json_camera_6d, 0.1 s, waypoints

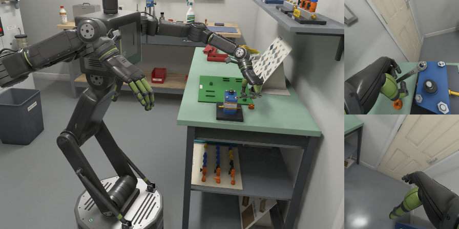R -117 -40 869, -2 90 43, 94 16 -29, 96, tips 15 -12 123, 21 106 124, 4 106 125, -13 107 122, -28 104 102. L 362 -74 1406, -9 96 28, -50 -28 82, 14, tips 17 -26 106, 17 -68 108, 7 -43 74, -10 -40 66, -22 -39 59. Base. Camera 1489, 2 -90 -44
{"right": {"position": [-0.117, -0.040, 0.869], "rotation": [0.335, -0.402, 0.852, 0.942, 0.162, -0.295], "gripper": 0.096, "thumb": [0.015, -0.012, 0.123], "index": [0.021, 0.106, 0.124], "middle": [0.004, 0.106, 0.125], "ring": [-0.013, 0.107, 0.122], "little": [-0.028, 0.104, 0.102]}, "left": {"position": [0.362, -0.074, 1.406], "rotation": [-0.862, 0.063, -0.503, -0.499, -0.284, 0.819], "gripper": 0.014, "thumb": [0.017, -0.026, 0.106], "index": [0.017, -0.068, 0.108], "middle": [0.007, -0.043, 0.074], "ring": [-0.010, -0.040, 0.066], "little": [-0.022, -0.039, 0.059]}, "base": [0.000, 0.000, 0.000]}

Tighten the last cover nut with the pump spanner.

{"right": {"position": [-0.118, -0.040, 0.869], "rotation": [0.335, -0.400, 0.853, 0.942, 0.159, -0.296], "gripper": 0.096, "thumb": [0.015, -0.012, 0.123], "index": [0.021, 0.106, 0.124], "middle": [0.004, 0.106, 0.125], "ring": [-0.013, 0.107, 0.122], "little": [-0.028, 0.104, 0.102]}, "left": {"position": [0.362, -0.072, 1.408], "rotation": [-0.862, 0.064, -0.503, -0.499, -0.284, 0.819], "gripper": 0.014, "thumb": [0.017, -0.027, 0.106], "index": [0.018, -0.067, 0.108], "middle": [0.007, -0.043, 0.074], "ring": [-0.010, -0.041, 0.066], "little": [-0.022, -0.039, 0.060]}, "base": [0.000, 0.000, 0.000]}
